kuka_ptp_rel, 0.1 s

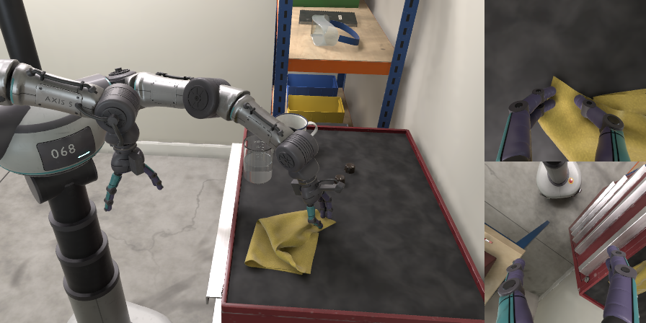R joints 141 -8 48 76 -24 -73 -38, 324 32 1090, 0 0 -100, 0 100 0, 83, tips 0 -50 96, 8 49 97, -8 49 97. L joints 107 22 16 36 -35 -52 104, 511 347 973, 32 22 -92, 31 -94 -11, 19, tips 0 15 96, 8 -15 97, -8 -15 97. Torso joints 350. Camera 891 -208 1573, -62 54 -57, 65 76 1

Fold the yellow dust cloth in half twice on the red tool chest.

R: PTP_REL {A1 0.05, A2 0.05, A3 0.01, A4 0.10, A5 0.00, A6 0.04, A7 0.01}
L: PTP_REL {A1 0.31, A2 0.04, A3 -0.16, A4 0.63, A5 -0.11, A6 0.29, A7 0.27}
L: GRIP(20.0)
